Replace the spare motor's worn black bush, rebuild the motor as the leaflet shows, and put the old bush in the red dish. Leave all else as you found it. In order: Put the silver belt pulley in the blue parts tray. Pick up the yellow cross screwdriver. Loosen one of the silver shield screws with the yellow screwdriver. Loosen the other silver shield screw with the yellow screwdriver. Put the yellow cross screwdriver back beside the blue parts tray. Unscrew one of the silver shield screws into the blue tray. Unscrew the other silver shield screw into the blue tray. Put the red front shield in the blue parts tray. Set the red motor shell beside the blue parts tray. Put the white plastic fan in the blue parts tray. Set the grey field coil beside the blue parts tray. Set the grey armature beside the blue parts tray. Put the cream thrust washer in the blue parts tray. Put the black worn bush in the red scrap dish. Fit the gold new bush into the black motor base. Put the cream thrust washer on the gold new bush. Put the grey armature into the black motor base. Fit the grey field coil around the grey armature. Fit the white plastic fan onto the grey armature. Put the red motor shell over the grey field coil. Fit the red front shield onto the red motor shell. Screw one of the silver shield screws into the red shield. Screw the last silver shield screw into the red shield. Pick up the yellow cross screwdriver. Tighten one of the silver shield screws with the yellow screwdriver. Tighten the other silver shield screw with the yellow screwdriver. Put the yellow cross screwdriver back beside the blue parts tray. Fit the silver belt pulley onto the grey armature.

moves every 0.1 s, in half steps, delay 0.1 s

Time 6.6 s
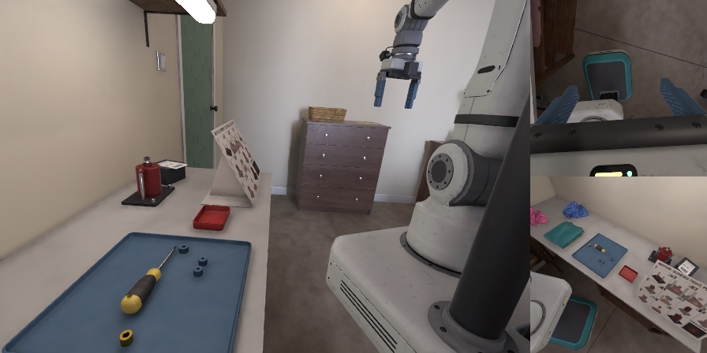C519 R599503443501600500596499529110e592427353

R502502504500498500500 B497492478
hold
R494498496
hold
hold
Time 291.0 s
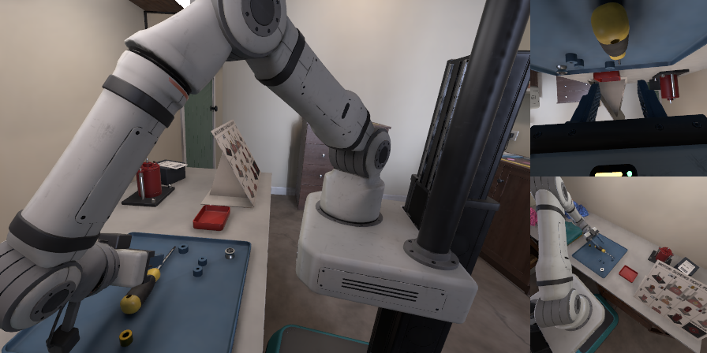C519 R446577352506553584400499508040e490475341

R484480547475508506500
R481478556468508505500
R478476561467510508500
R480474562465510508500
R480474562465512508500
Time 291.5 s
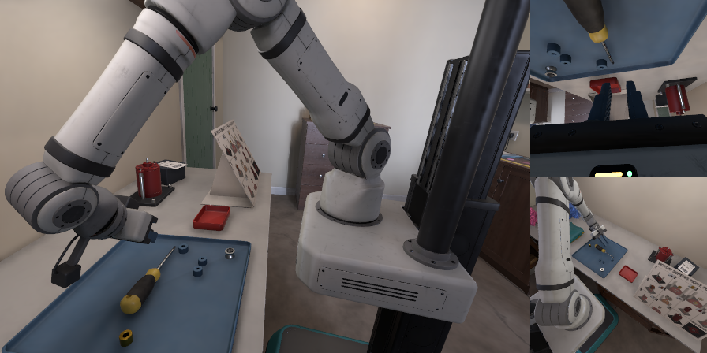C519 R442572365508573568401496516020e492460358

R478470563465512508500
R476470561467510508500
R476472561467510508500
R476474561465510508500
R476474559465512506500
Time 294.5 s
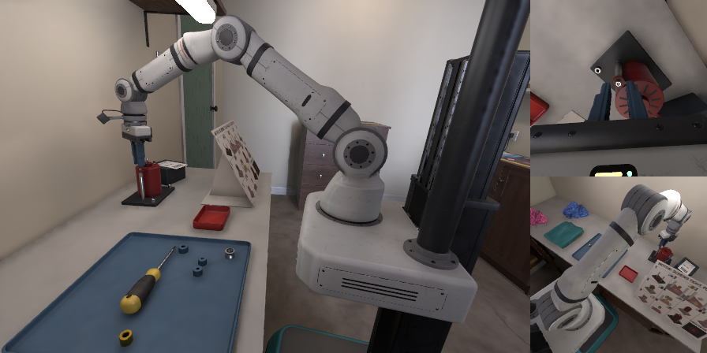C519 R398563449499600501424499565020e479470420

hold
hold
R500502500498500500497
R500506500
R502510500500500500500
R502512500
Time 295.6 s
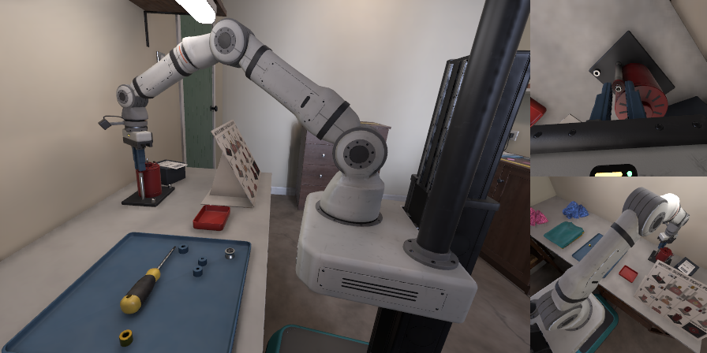C519 R398567450499600500424499565017e478471421

R500500500
hold
hold
R502500500500500500495
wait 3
R500498500500500500497
hold
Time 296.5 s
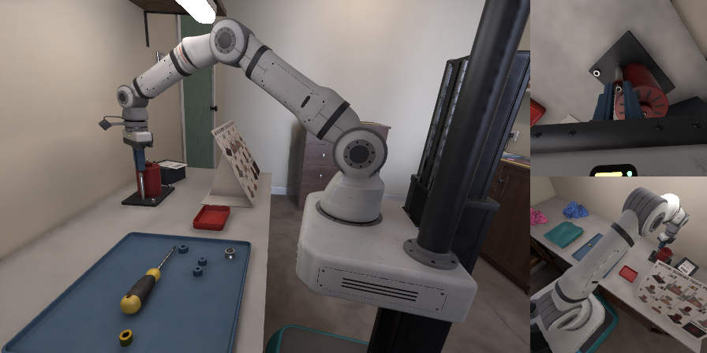C519 R398567450499600500424499565009e478471421

R500498500500500500497
hold
hold
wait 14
R500498500500498500500
R500498500500486500500
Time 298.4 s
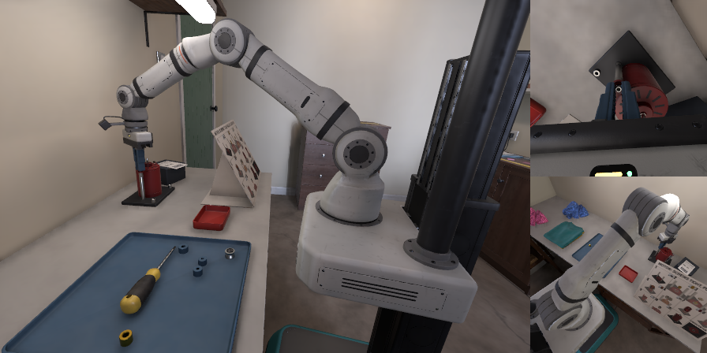C519 R398567450500600500424499565008e478472421

R500498500500474500500
R500498500500468500500
R500498500500466502500
R500498500500466502500
R500498500500468500500
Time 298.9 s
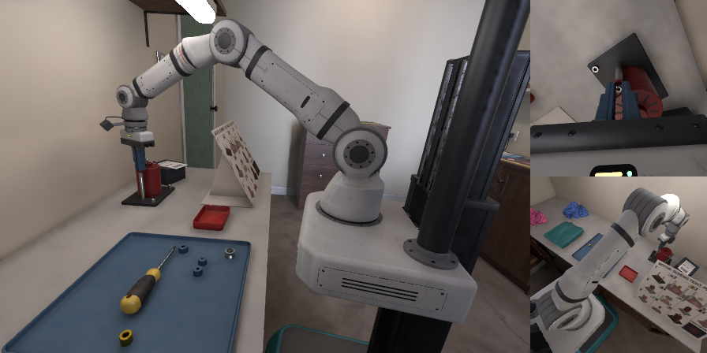C519 R398567450499600500411499545008e478471421

R500498500500468500500
R500498500500468500500
R500498500500468500500
R502498500500466500500
R502498500500466500500
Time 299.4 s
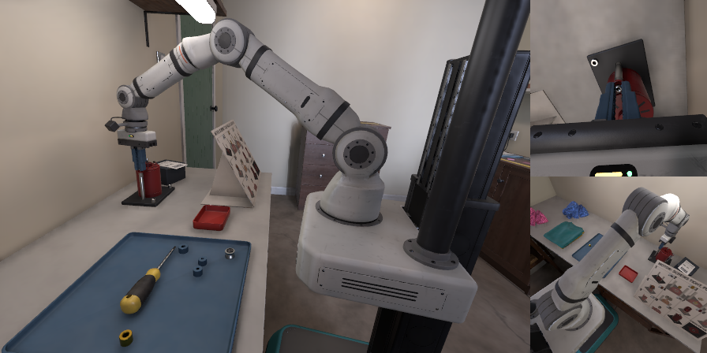C519 R397567450499600500402499518008e478471421

R502498500500468500500
R502498500500468500500
R502498500500468500500
R502498500500468500500
R502498500500468500500
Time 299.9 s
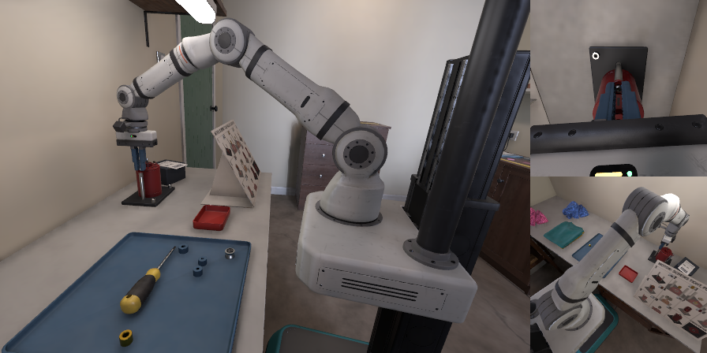C519 R397567450499600500401499489008e478471421

R502498500500466500500
R502498500500470500500
R502498500500482500500
hold
hold
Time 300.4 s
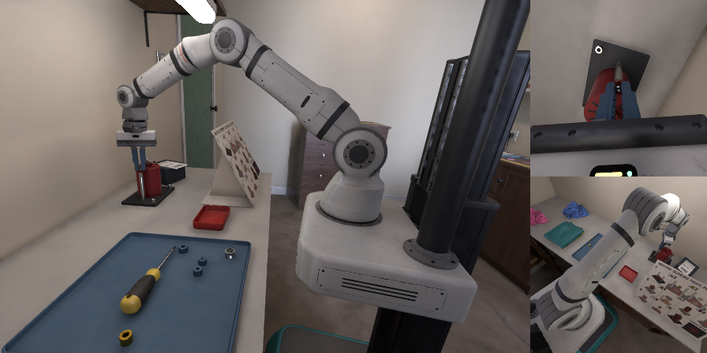C519 R397567450499600500406499467008e479471421

R502498500500500500507
hold
hold
hold
R500500500
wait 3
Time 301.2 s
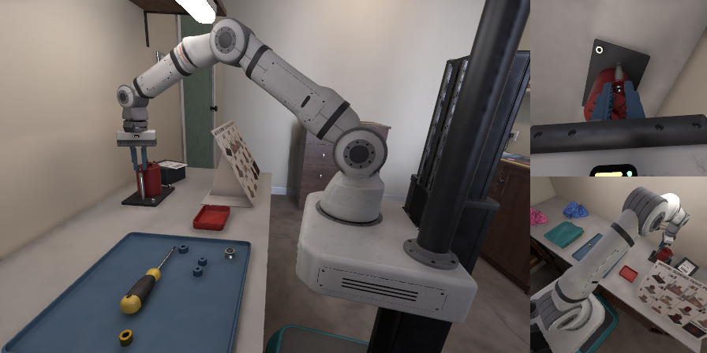C519 R397567450499600500406499467015e479471421

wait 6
R500500500500506500500
R500500500500528500500
R500500500500552500500
R500498500500564500500
R500498500500566500500
R500500500500566500500
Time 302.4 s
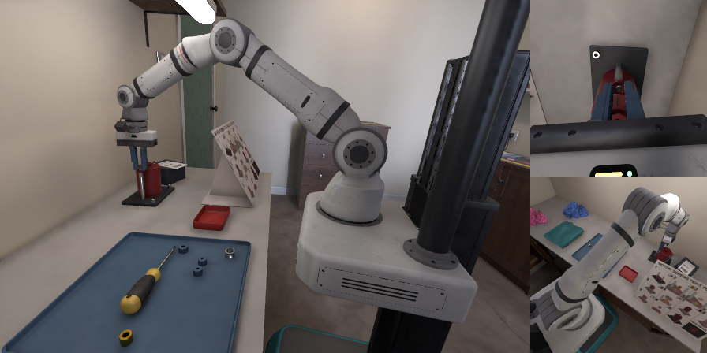C519 R397567450499600500400499502015e478471421

R500500500500566500500
R500500500500566500500
R500498500500566500500
R500500500500566500500
R500500500500566500500
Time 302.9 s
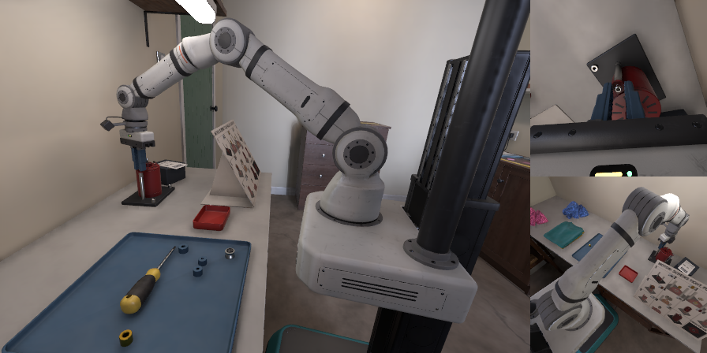C519 R398567450499600501418499557015e478471421

R500500500500566500500
R502498498500566500500
R502498498500564500500
R500498500500564500500
R500500500500566500500
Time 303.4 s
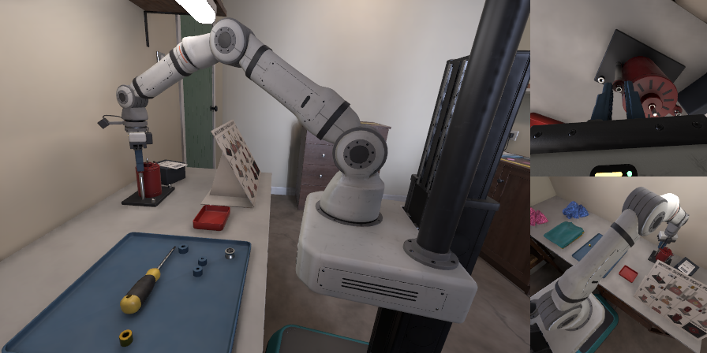C519 R398567449499600501462499592015e478471421

R502500500500566500500
R502500500500566500500
R500498500500566500500
R500500502500566500500
R500500500500566500500
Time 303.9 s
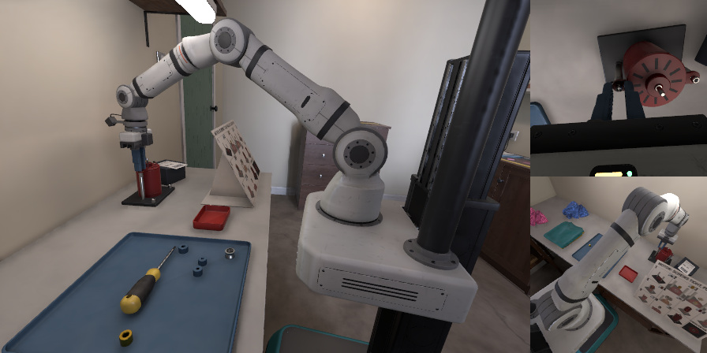C519 R398567449500600501519499598015e478471421

R502500500500566502500
R500500500500566502500
R500498500500566500500
R500500500500566500500
R500500500500566500500
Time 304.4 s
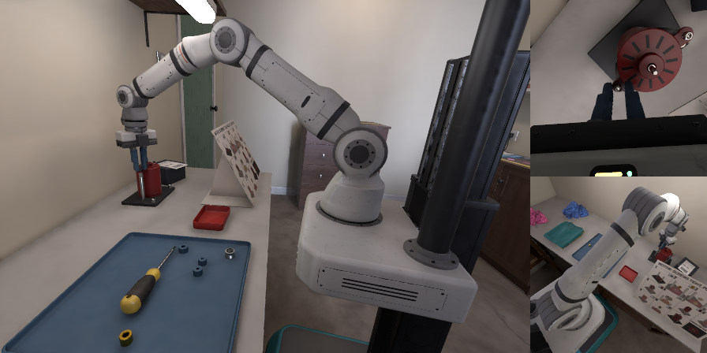C519 R398567449501600501570499571015e478471421

R502498500500566500500
R502498502500560500500
R500500502500536500500
R500500500500514500500
hold
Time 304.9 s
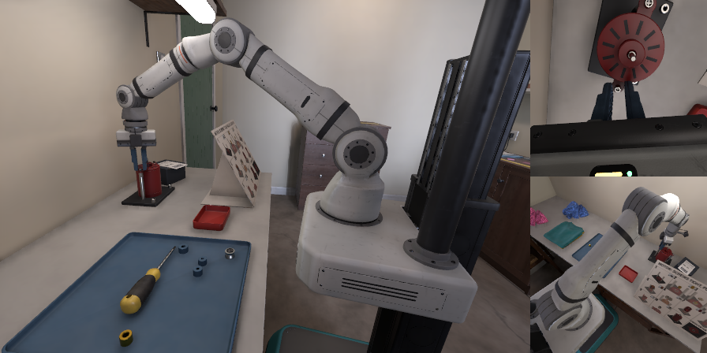C519 R398567448501600501594499533015e478472421

hold
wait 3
R500498500500500500495
hold
R500500500
R500500500500500500497
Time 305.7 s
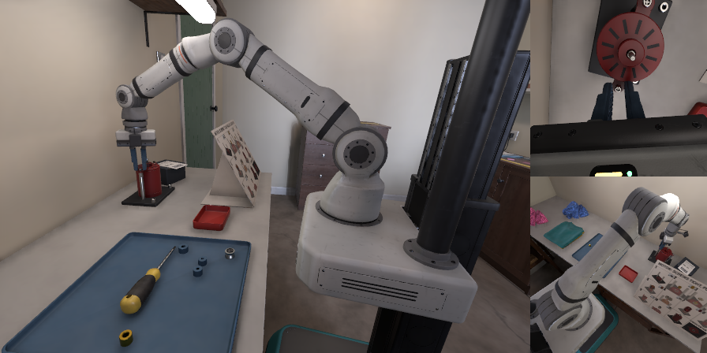C519 R398567448501600501594499533010e478471421

hold
R502500502500500500497
hold
hold
R500500500
hold
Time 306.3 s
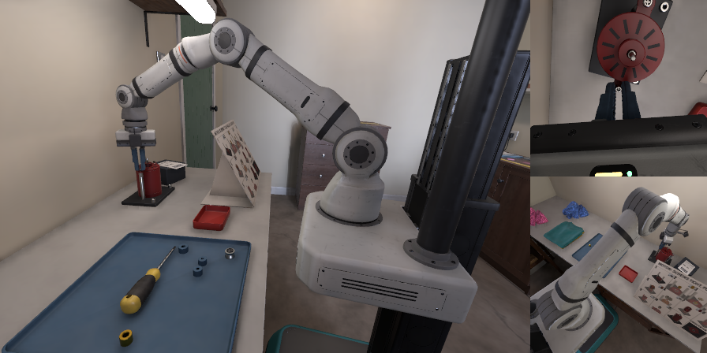C519 R398567448501600501594499533008e478472421

hold
hold
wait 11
R500500500500492500500
R500500500500464500500
R500500500500436500500
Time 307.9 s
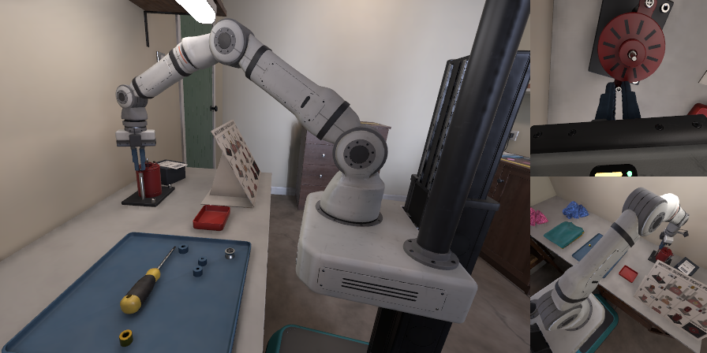C519 R398567448501600501591499542008e478472421

R500500500500420500500
R500500500500418500500
R502500500500418500500
R502500500500418500500
R502500502500416500500
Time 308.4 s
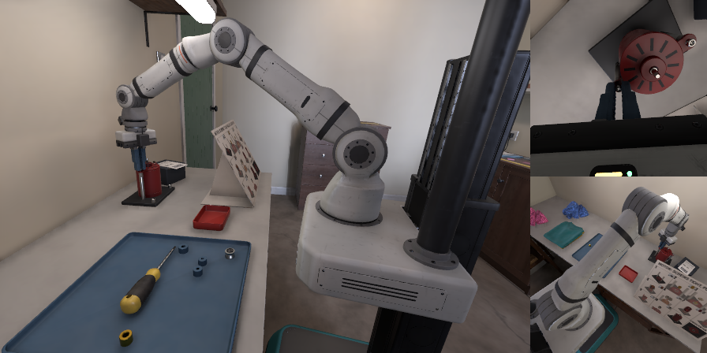C519 R398567449500600501542499591008e478471421

R500500502500416500500
R500500500500418500500
R502500500500418500500
R502500500500418500500
R500500500502418500500
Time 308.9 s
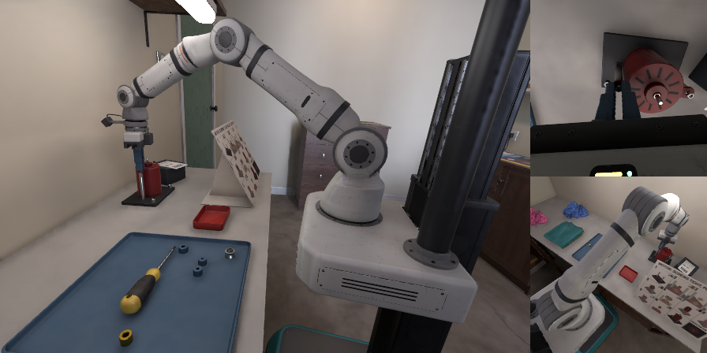C519 R398567449499600501470499595008e479471421

R500500502502418500500
R500500500500416500500
R500500500500416498500
R502500500500418500500
R500500500500418500500
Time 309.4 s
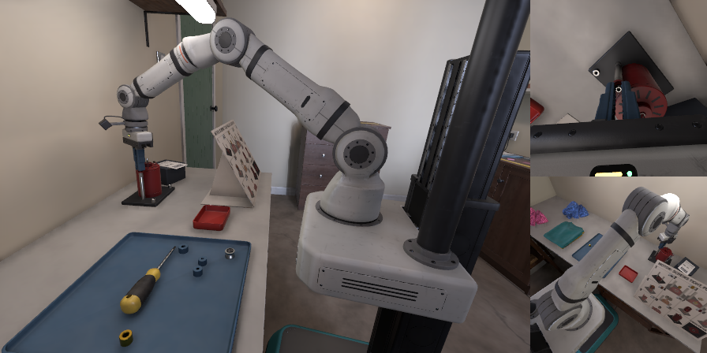C519 R398567450499600500414499551008e479471421

R500498502500418500500
R500498502502418500500
R500498500502418500500
R500498500500418500500
R500500500500418500500
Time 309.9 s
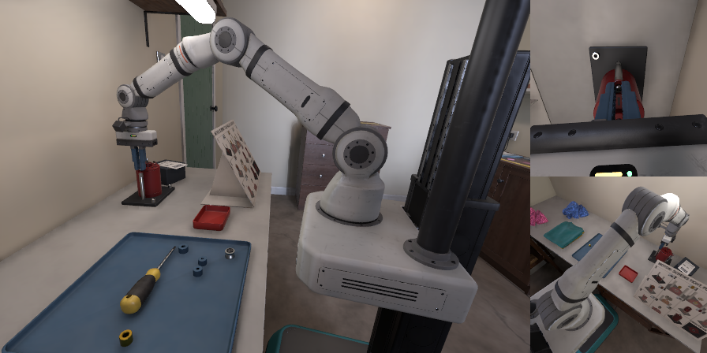C519 R397567450499600500402499482008e478471421

R500500500500418500500
R500500500500424500500
R500500500500452500500
hold
hold
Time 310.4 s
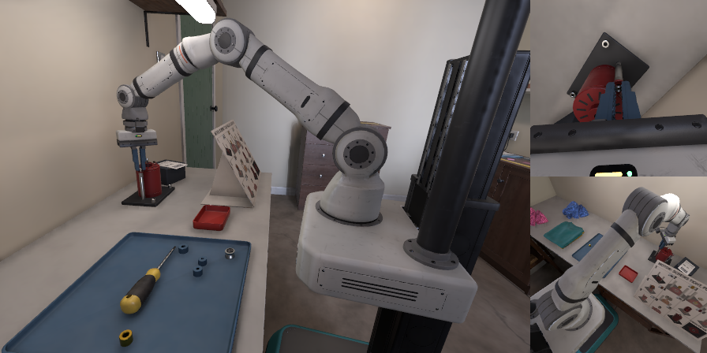C519 R397567449499600499423499437008e478471421

R500500500500500500500
hold
R500498500
hold
R502496500
hold
R500496500
hold
R500498500
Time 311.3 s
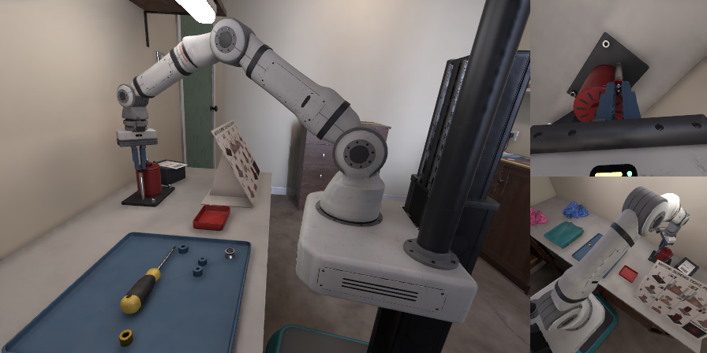C519 R397566449499600499423499437008e479471421

R500498500
R500496500
R500496500
hold
hold
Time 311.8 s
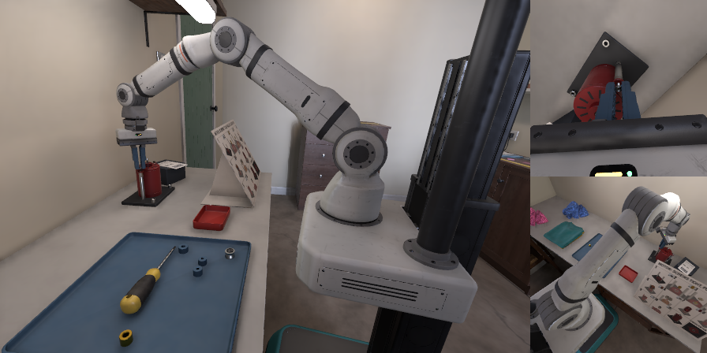C519 R397566449499600499423499437008e479471421

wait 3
R500498500
R500492500
R502484500
R502478500
R502476500
R505470493
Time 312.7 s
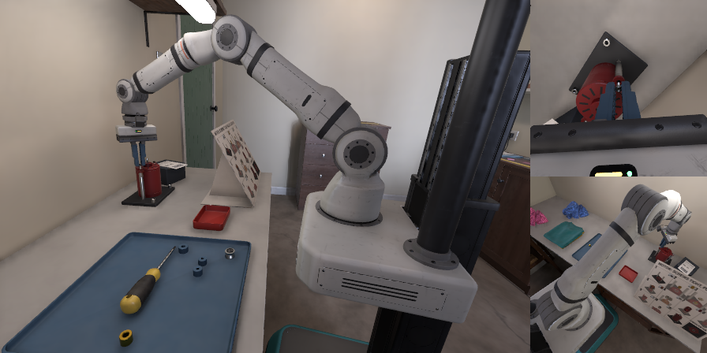C519 R397562449499600499423499437008e480469420

R511466484500504500500
R524476465500508500500
R539496446500512500500
R551508430500514500500
R555508421500516500500
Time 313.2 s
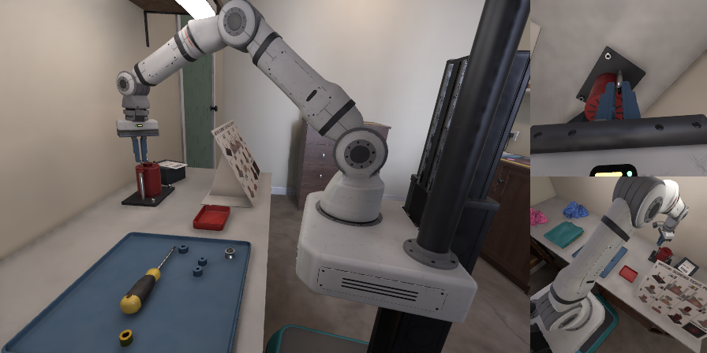C519 R404558439499600500418499443008e486460415

R557510419500518498500
R555512419500518498500
R553512422500518498500
R553510422500518500500
R557510421500518500500
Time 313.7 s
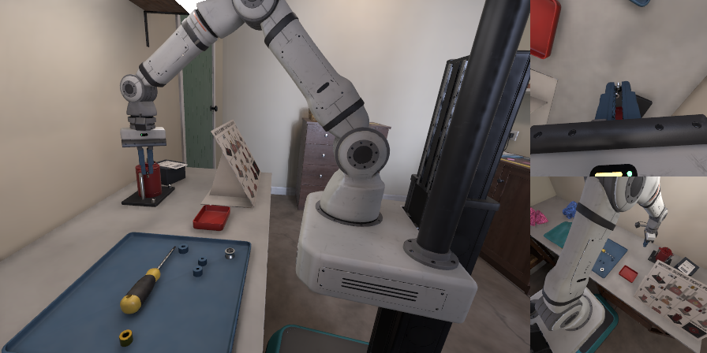C519 R418561419499600500410499456008e495450405

R561512418498516500500
R561512420498516498500
R560512423500516498500
R558514425500516500500
R558516427500516500500
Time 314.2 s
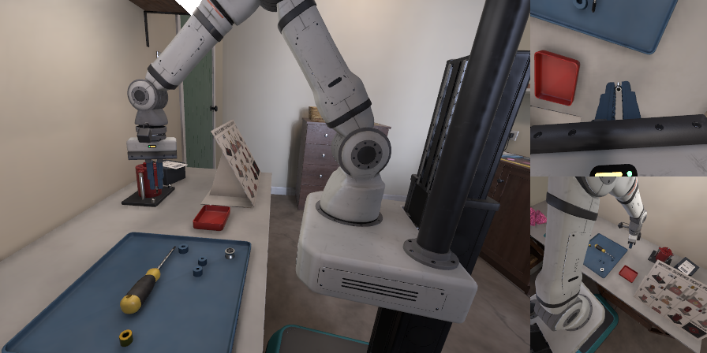C519 R433565399499600500405499470008e503443396

R561520429498514500500
R561524431498512498500
R563528430500512498500
R563528430500512500500
R565530432500510500500
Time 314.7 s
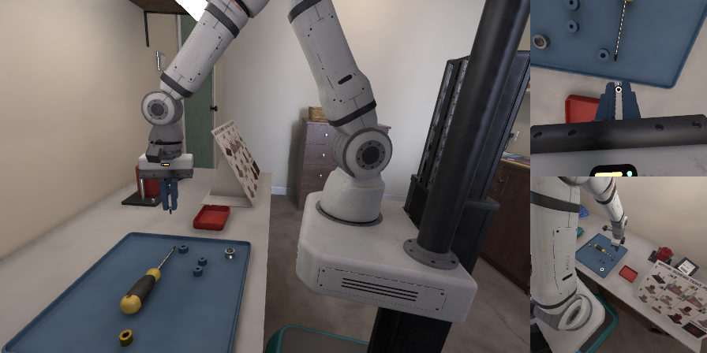C519 R449571382499600500402499481008e508440388

R564528434500510500500
R558526437500510498500
R553524440498510498500
R548522449498508500500
R541520456498508500500
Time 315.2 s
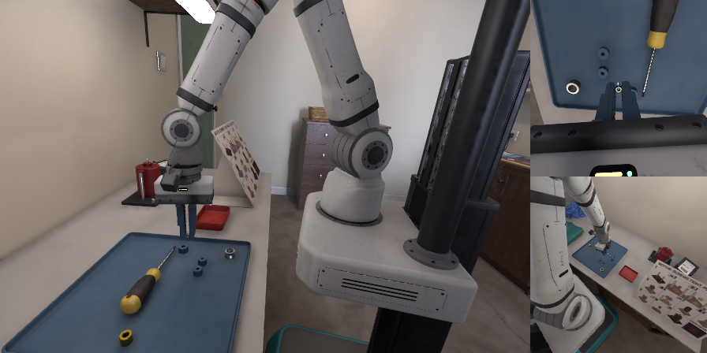C519 R464578366499600500401499489008e511439380

R531522468
R521528478500504498500
R510532490500502500500
R503532495
R500528500
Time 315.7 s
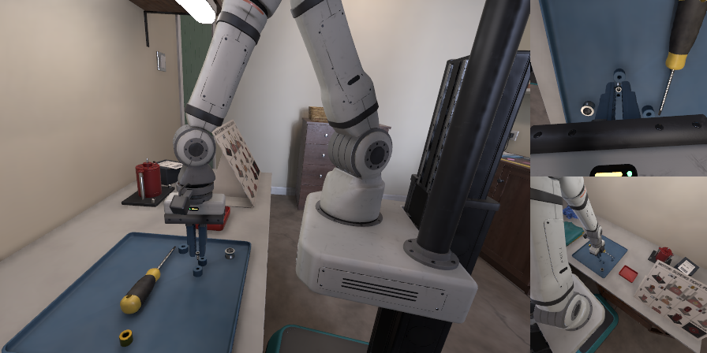C519 R468585361499600500400499493008e508442375

R500522502
R500512502
hold
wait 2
R500502498
hold
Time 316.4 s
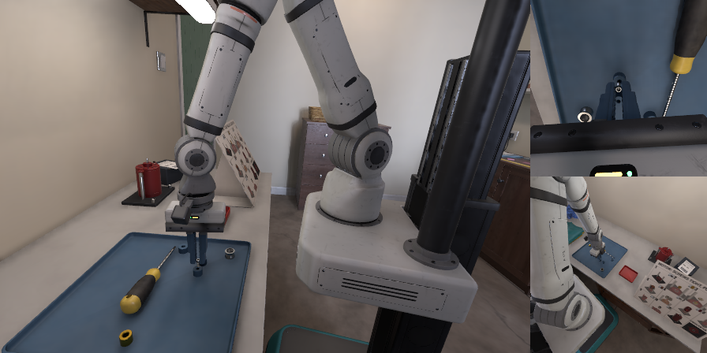C519 R468588361499600500400499492008e505444374

R500504498
R500506500
R500506500
R500506500
R500506500
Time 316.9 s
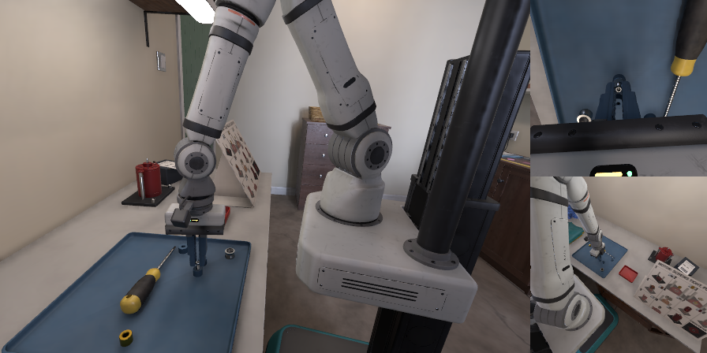C519 R468589361499600500400499492008e504445374

R500508500
R498506500
R498506500
R500506500
R500506498
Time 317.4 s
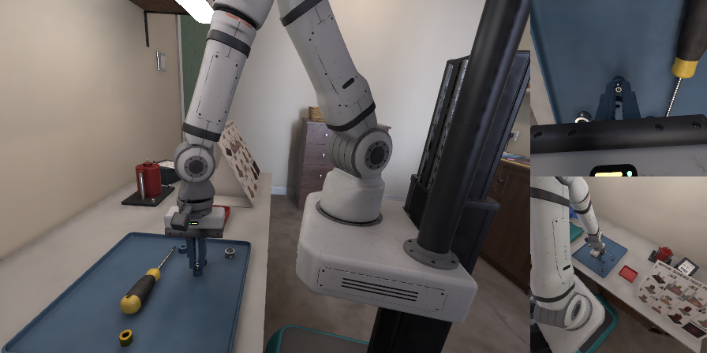C519 R468591361499600500400499492008e502446373

R500506498
R498506500
R500506500
R500506500
R500500500
hold
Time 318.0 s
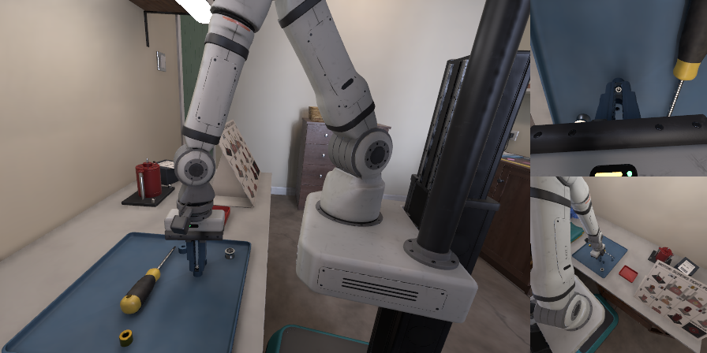C519 R468592361499600500400499492008e501447373

hold
hold
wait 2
R500500500500500500512
hold
hold
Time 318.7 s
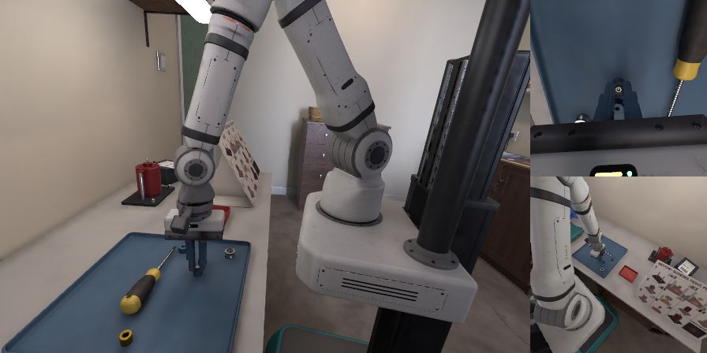C519 R468592361499600500400499492019e501447373

hold
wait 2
R500488500
R502474500
R500456502
R497446507
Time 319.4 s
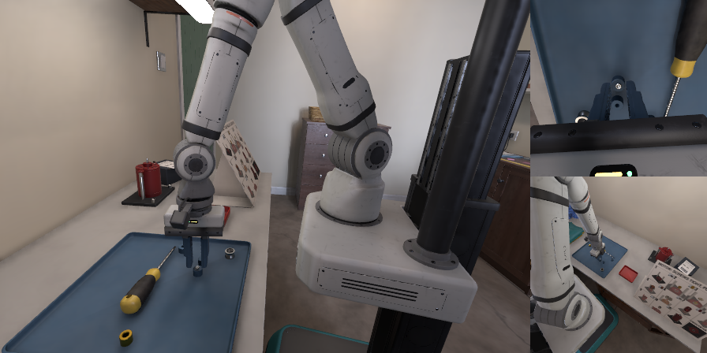C519 R468588361499600500400499492020e505444374

R481442521500504500500
R469446542500510500500
R456454560500514500500
R451464571500516500500
R448470574500518500500
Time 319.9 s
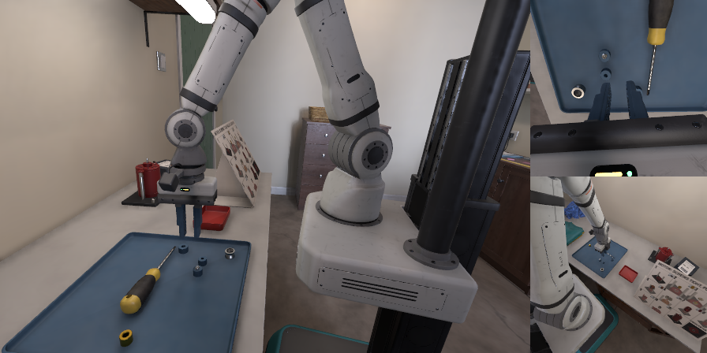C519 R460575372499600499400499501020e511439383

R448472576502518500500
R448472574502516500500
R448472574500516500500
R448470574500516500500
R448468574502518500500
